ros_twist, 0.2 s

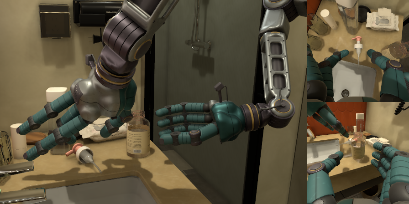R 749 121 79, 88 44 -17, 44 -90 -1, 111, tips 0 -71 232, 37 68 235, 0 68 235, -37 68 235. L 900 311 106, 52 -33 -79, -53 -85 0, 70, tips 0 51 232, 37 -164 206, 0 -48 235, -37 -164 206. Camera 401 1000 424, 40 -88 -26, -91 -42 2

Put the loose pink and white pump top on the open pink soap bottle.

right_twist: {linear: {x: 0.150, y: 0.067, z: -0.035}, angular: {x: 0.00, y: 0.00, z: 0.00}}
right_gripper: {position: 0.102}
right_thumb: {thumb_x: 0.000, thumb_y: 0.010, thumb_z: 0.000}
right_index: {index_x: 0.000, index_y: -0.011, index_z: 0.000}
right_middle: {middle_x: 0.000, middle_y: -0.011, middle_z: 0.000}
right_ring: {ring_x: 0.000, ring_y: -0.011, ring_z: 0.000}
left_twist: {linear: {x: 0.080, y: -0.061, z: -0.129}, angular: {x: 0.00, y: 0.00, z: 0.00}}
left_gripper: {position: 0.064}
left_thumb: {thumb_x: 0.000, thumb_y: 0.005, thumb_z: 0.000}
left_index: {index_x: 0.000, index_y: 0.000, index_z: 0.000}
left_middle: {middle_x: 0.000, middle_y: 0.000, middle_z: 0.000}
left_ring: {ring_x: 0.000, ring_y: 0.000, ring_z: 0.000}
